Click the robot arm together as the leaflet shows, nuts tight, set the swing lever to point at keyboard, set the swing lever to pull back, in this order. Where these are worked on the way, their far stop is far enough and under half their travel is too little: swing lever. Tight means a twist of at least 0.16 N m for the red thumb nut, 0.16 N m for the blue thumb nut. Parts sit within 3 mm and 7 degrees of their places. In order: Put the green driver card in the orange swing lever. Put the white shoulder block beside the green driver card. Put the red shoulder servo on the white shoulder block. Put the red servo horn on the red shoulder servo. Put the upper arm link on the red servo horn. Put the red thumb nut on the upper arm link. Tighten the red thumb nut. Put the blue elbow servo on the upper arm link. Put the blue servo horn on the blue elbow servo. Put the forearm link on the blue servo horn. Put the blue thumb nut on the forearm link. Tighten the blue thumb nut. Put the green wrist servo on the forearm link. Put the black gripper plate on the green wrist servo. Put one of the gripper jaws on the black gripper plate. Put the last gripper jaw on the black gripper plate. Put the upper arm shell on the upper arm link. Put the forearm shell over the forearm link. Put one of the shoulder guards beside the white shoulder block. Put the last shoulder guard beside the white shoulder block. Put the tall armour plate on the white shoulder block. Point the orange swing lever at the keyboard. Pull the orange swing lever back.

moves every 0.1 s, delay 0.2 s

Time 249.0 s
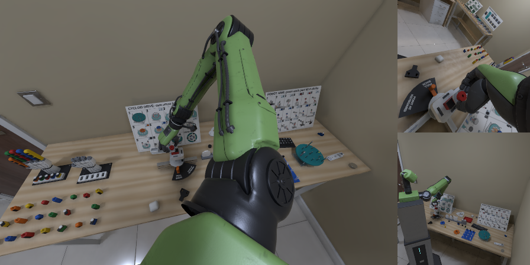C550 R466640343502599512417509444025t515527624i524567625m506566625r490540566e522529351 E442550

Rt500504500i500496500m500496500
Rt500499500i500496500m500495500
Ri500496500m501500500
Rt501506499i500499500m500498499
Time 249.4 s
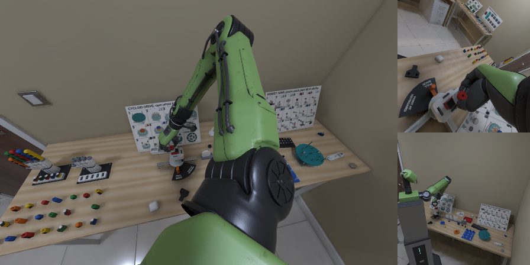C550 R466640343502599512417509444021t515527624i524562625m506562626r490540566e522529351 E442550

Rt501512497i499498499m500497498r500500497
Rt501512497m500495498
R500500500500502500500t501512497i499496498m500495498r500500497
R500500500497512501500i499495499m500494498r500500497
R499500501494523502500r500500497
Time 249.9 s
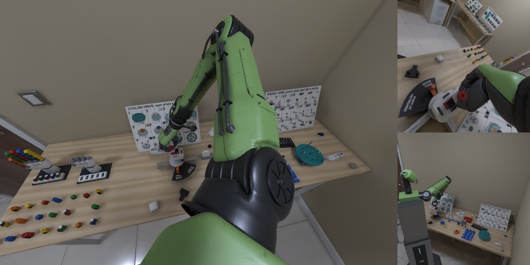C550 R466640343502599512417509445018t515530624i524563625m506562625r490540563e522529351 E442550

R500500501492529502500r500500497
R500500502491529503500t502513497r500500497
R500500502489528503500t502514496i499495498m499493497
R500500502488526504500i499494498r500501498
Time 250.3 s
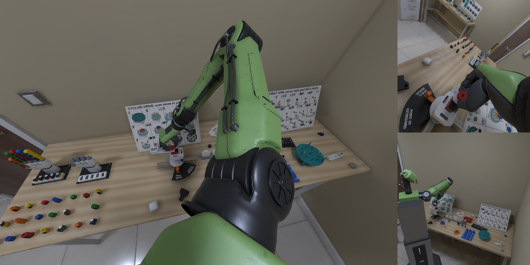C550 R466640343502600501402502478017t514530624i523562625m507562625r490540559e530533351 E442550

R500500501492517503500t502514496
Rt502511497i500496498m500495498
R499500500t501503499i500498499m500498499
Rt500499500i500501500m500501500r500499501
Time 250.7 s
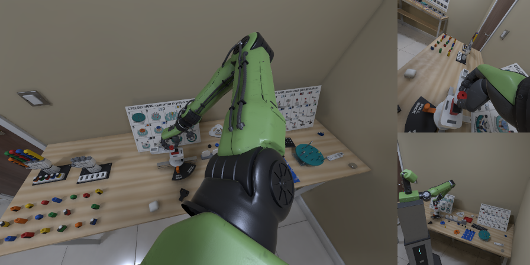C550 R466640343497599490400497503017t514530624i524562625m506562625r490541557e537537350 E442550

Rt500498500i499502500m500502500
Rt500497500i500504500m500504500
Rt500496500i500505500m500505500
Rt500496500i500505500m500505500r500500504
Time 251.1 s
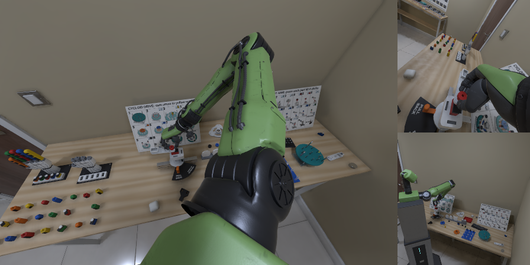C550 R466640344497599490400497503023t514527624i523564625m506564625r490540558e538537351 E442550

Rt501498500r500500505
R500500499501497499500r500500505
R500500498507483497500r500500504
R499500497514468496500
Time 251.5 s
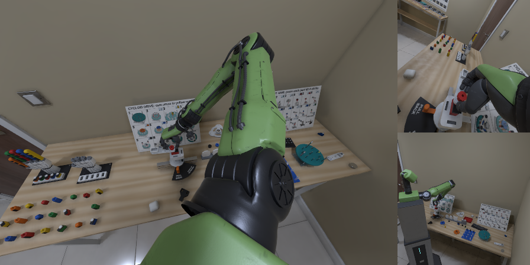C550 R466640343497599490400498502031t515524624i523569625m506569625r490540563e537537351 E442550

R498499497516458496500
R499500497513459497500t500504500i500498500m500496500r500500501
R500500498507473498500i500497500m500495500
Rt500504500i500497500
